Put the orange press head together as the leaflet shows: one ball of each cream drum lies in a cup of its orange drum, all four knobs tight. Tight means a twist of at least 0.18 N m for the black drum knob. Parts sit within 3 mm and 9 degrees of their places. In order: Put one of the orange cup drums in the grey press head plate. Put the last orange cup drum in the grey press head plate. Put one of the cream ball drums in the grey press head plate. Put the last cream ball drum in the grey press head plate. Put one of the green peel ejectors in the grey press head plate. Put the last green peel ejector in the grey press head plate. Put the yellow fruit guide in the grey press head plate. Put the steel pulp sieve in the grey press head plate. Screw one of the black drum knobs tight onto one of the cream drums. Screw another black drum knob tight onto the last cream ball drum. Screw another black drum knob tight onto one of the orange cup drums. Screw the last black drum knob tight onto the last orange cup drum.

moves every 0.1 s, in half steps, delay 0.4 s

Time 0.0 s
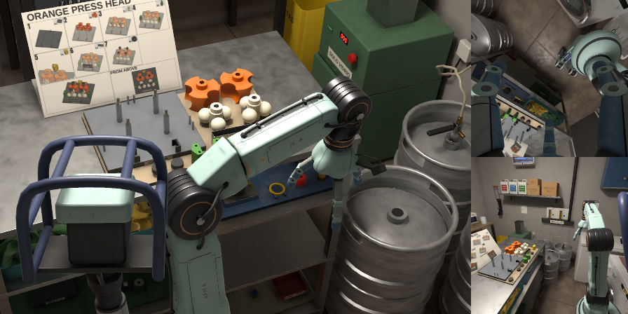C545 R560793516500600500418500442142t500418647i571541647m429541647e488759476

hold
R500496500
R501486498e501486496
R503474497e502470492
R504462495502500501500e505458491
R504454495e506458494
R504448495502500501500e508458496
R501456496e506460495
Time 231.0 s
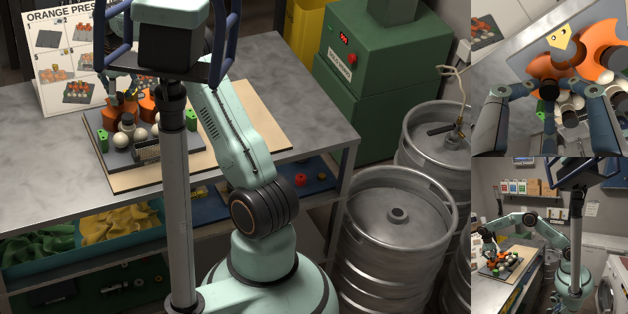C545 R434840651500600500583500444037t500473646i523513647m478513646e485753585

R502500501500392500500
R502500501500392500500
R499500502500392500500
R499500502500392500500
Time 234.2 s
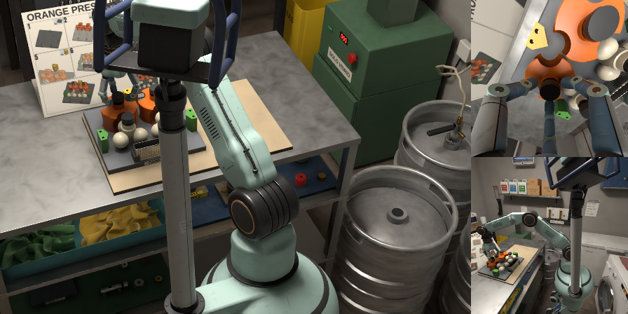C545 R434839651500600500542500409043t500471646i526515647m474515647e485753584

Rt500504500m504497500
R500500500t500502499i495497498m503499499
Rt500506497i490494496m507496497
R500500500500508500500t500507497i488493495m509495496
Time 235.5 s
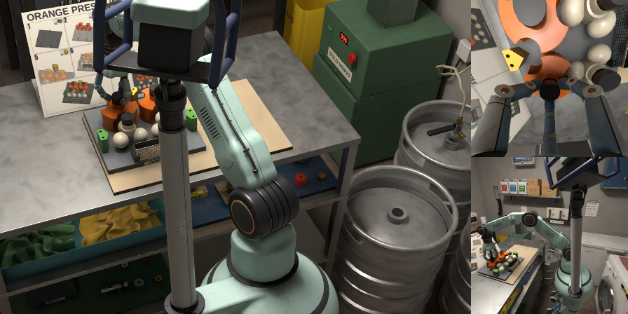C545 R434840651500600500459500409030t500477646i521511647m481511646e485753585

R500498500499610502500
R500498500499610502500
R501498498500610500500
R501498498500608500500
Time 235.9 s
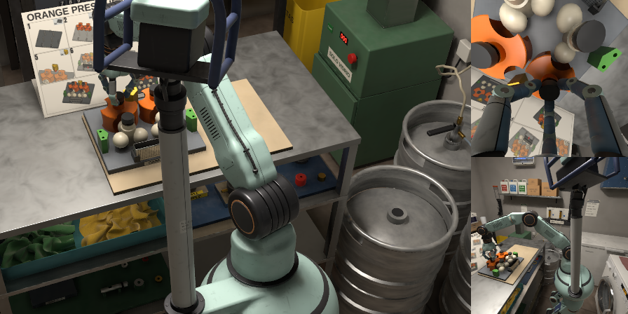C545 R434840651500600500405500470030t500477646i520511647m480511646e485753584

R500498500500610500500
R500498500500610500500
R500498500500608500500
R500498500499610502500
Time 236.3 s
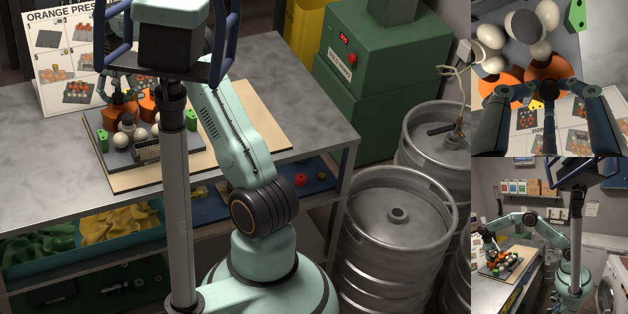C545 R434840651500600500413500550030t500477646i520511647m480511646e485753584

R500498500499612502500
R498498499500610500500
R498498499500610500500
R500498500500610500500i488493494m513494494
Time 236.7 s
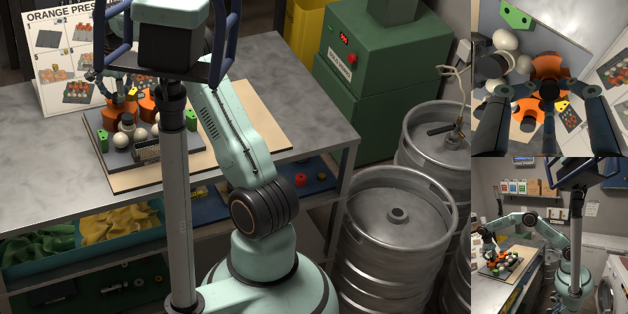C545 R434840651500600500478500598030t500477646i520511647m480511646e485753584

R500498500500608500500
R500498500500610500500
R500498500500612500500
R500498500500612500500
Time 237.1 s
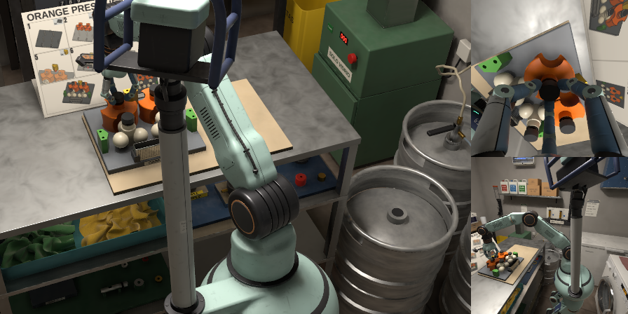C545 R434840651500600500558500581030t500477646i520512647m480511647e485753585

R500498500500608500500
R500498500500608500500
R500498500500600500500
R500498500500564500500m512492494
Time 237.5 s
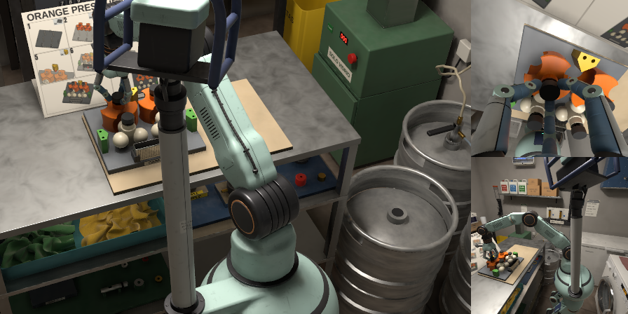C545 R434840651500600500599500511030t500477646i520511647m481512646e485753585

R500498500500524500500
Rt500508497i489494495m510493495
Rt500506498i491495496m508495496
hold
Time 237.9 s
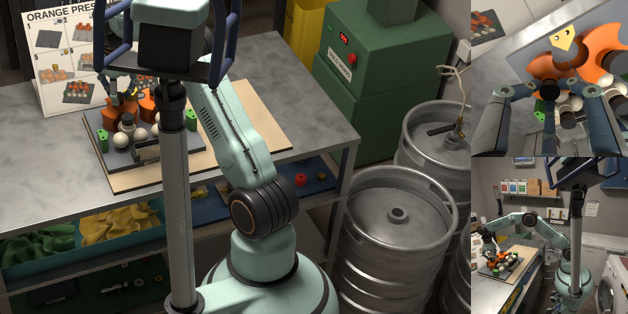C545 R434840651500600500580500440030t500477646i520511647m481512646e485753585

hold
hold
R500496500
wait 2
Rt500505498i493496497m506496497
R500498500500498500500t500502499i498499499m502499499
Rt500499500i501500500m499501500
R498498499500490500500t500497500i503501500m497501500
R500498500500452500500t500495500i504502500m496502500
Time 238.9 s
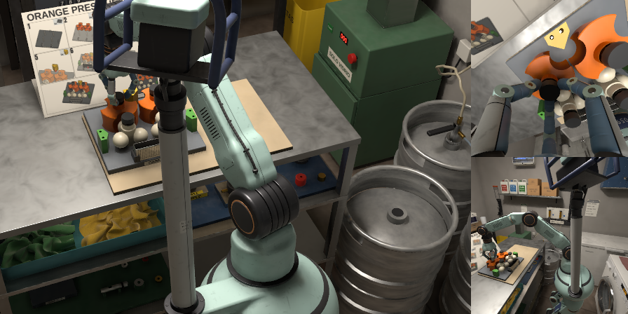C545 R434840651500600500577500437030t500477646i521511647m480511646e485753585

R500500500500412500500t500495500i505503500m495503500
R500500500500394500500i503502500
R500500500500392500500m498501500
R500500500500392500500
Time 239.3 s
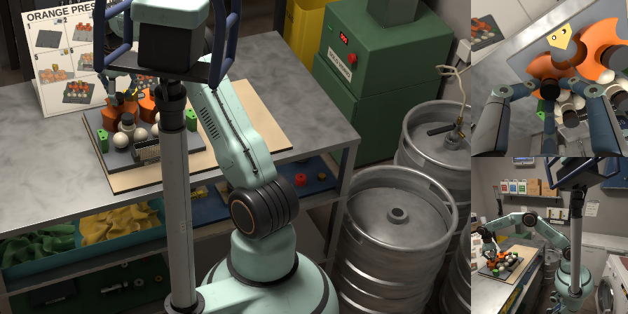C545 R434839651500600500583500443035t500475647i523513647m478513647e485753585

R502500501500390500500
R502500501500392500500i499500500
R500500500499392502500
R500500500499392502500
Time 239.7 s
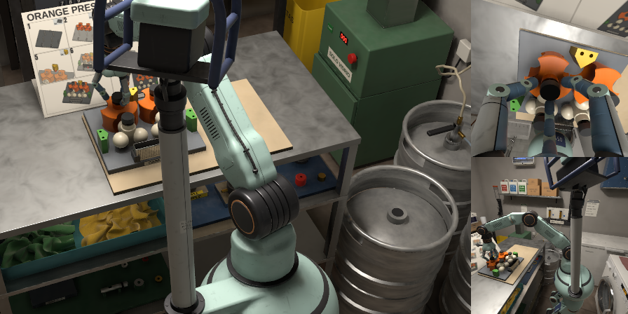C545 R434839651500600500598500519044t500470647i527515647m474515647e485753585

R500500500500392500500
R500500500500392500500
R500500500500390500500
R500500500500392500500
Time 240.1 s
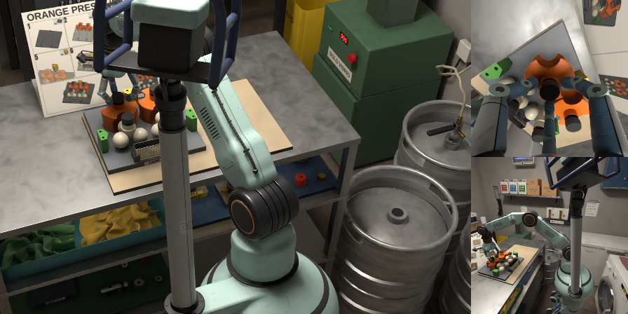C545 R434839651500600500552500586044t500470647i526515647m474515647e485753585

R500500500500394500500
R500500500500392500500
R500500500500392500500
R500500500500390500500
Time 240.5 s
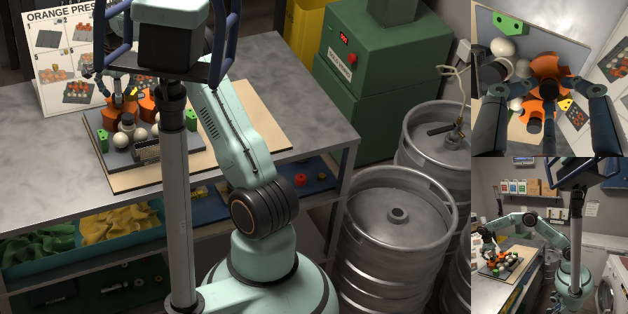C545 R434839651500600500472500596044t500470647i526515647m474515647e485753585

R500500500500392500500
R500500500500390500500
R500500500500390500500
R500500500502392501500
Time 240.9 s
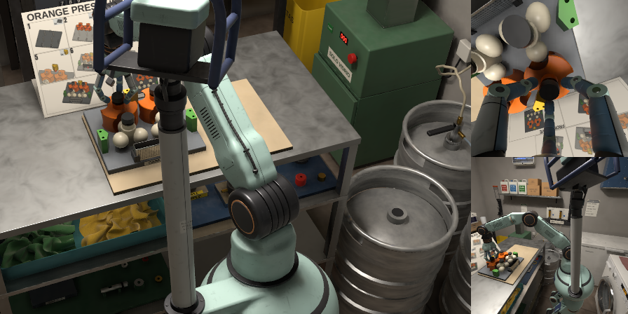C545 R434839651500600500410500544044t500470647i526515647m474515647e485753585

R500500500502390501500
R501500498500392500500
R500500500500390500500
R500500500500390500500
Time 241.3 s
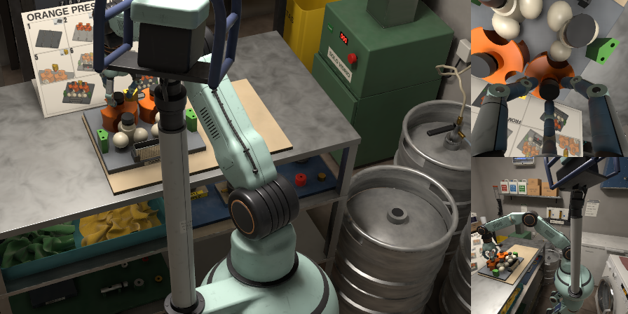C545 R434839651500600500407500463044t500470647i526515647m474515647e485753585

R500500500500392500500
R500500500500390500500
R500500500500398500500
R500500500502438501500
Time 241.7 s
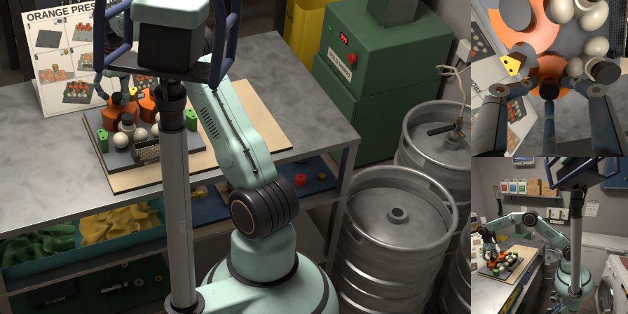C545 R434839651500600500464500407044t500470647i526515647m474515647e485753585

R500500500502480501500
R500500500500496500500
hold
hold
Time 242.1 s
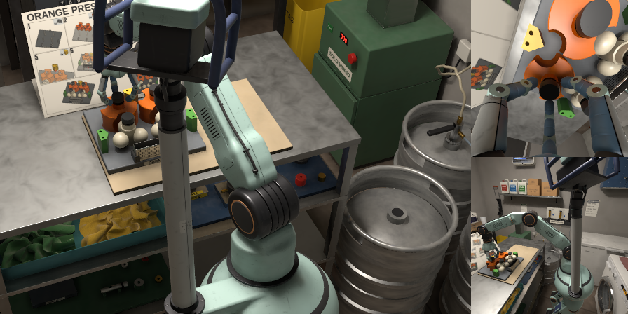C545 R434839651500600500539500408044t500470647i526515647m474515647e485753585

hold
hold
hold
R500502500
hold
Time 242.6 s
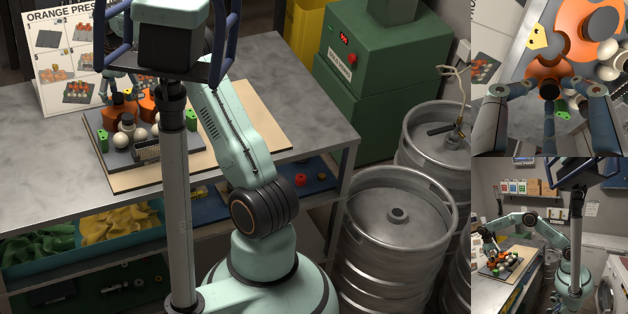C545 R434839651500600500542500409044t500470647i526515647m474515647e485753585

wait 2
Rt500505500i495497500m504498500
hold
Rt500505500i495497500m504498500
Rt500505500i495497500m504498500
Rt500505500i499499500m504498500
Rt500499500m504497500
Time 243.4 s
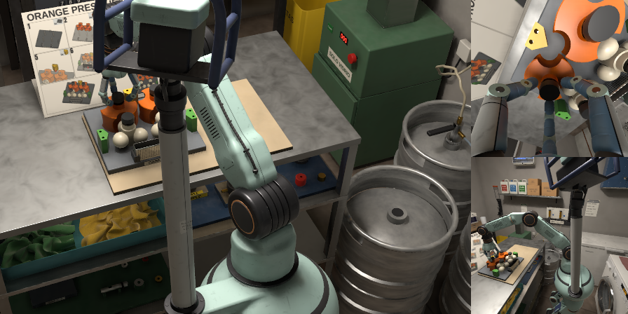C545 R434840651500600500542500409042t500471647i525514647m475514647e485753585

R501500498500526500500t500503499i495497498m503498499
R501500498500570500500t500507497i490494496m507496497
R500500500500600500500t500510497i488494495m508495496
R500500500500606500500t500510496i488494495m509494496
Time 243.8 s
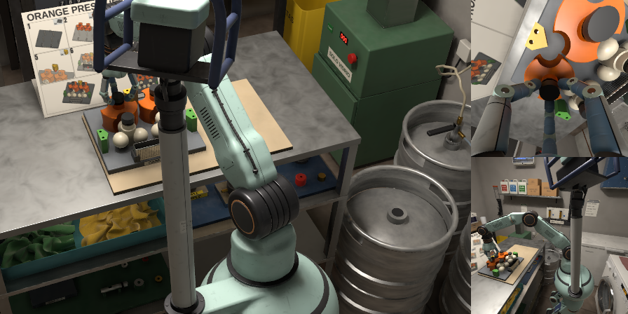C545 R434840651500600500542500409032t500476647i521512648m479512647e485753585

R500498500500608500500t500511496i487493494m510493495
R500498500500610500500t500511495i486492493m511493494
R500498500500608500500
R500498500500610500500
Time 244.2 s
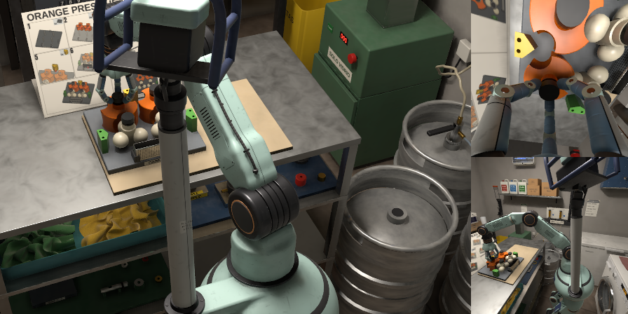C545 R434840651500600500499500400030t500476647i520511647m480512647e485753584

R500498500500608500500
R500498500500610500500
R501498498499610502500
R501498498499610502500
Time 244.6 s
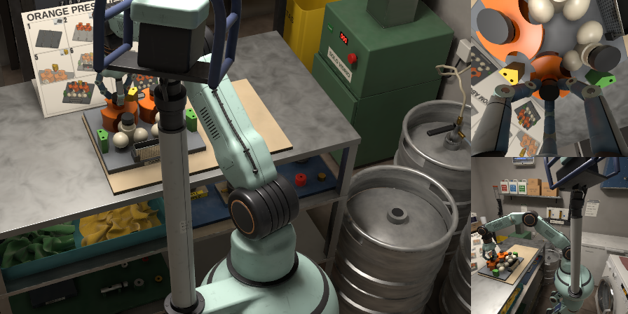C545 R434840651500600500425500434030t500477647i520511647m480512646e485753584

R501498498500610500500
R500498500500610500500
R500498500500610500500i487492494m512491494
R500498500500610500500
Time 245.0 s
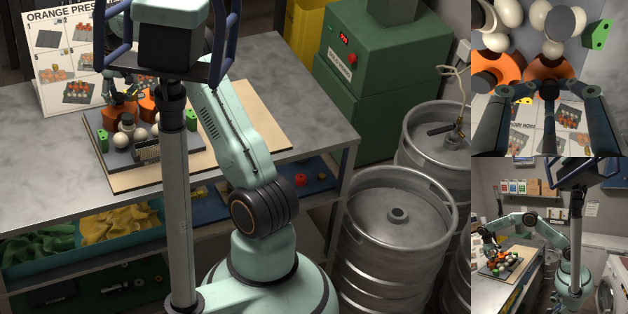C545 R434840651500600500401500511030t500477646i519511647m480512646e485753584

R500498500500610500500
R501498498499608502500
R501498498499610502500
R500498500500612500500
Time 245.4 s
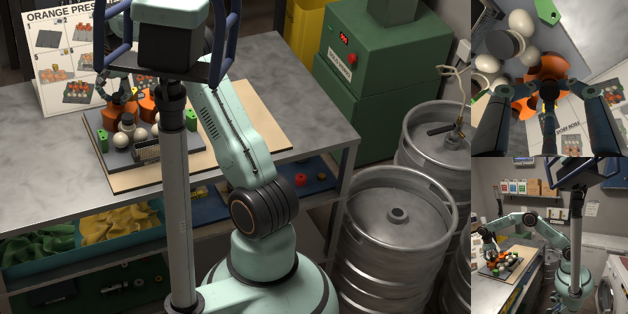C545 R434840651500600500441500581030t500477646i519511647m480512646e485753584

R500498500498608499500
R500498500500610500500
R500498500500610500500
R501498498500608500500
